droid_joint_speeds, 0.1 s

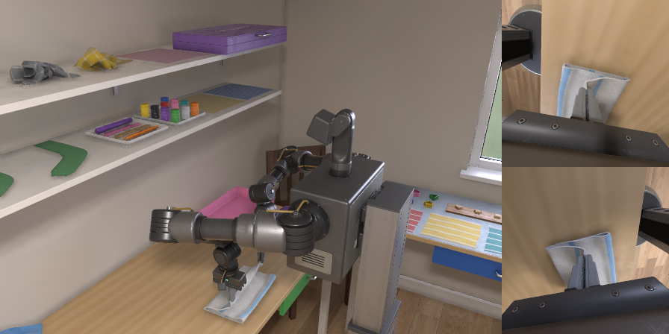R joints 78 27 -107 118 -67 -20 83, 392 -144 87, -1 14 -99, -100 -7 0, 4. L joints 86 19 -122 123 -54 -22 100, 366 122 86, 1 -14 -99, 100 7 0, 2. Torso joints 791. Base. Camera -364 1251 1152, 47 -80 -38, -86 -51 2

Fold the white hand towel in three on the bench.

[-0.26, 0.03, -0.02, 0.10, 0.00, -0.30, 0.02, 0.98, -0.23, -0.09, -0.10, 0.05, 0.03, -0.32, 0.08, 0.98, 0.002, 0.000, 0.000, 0.00]
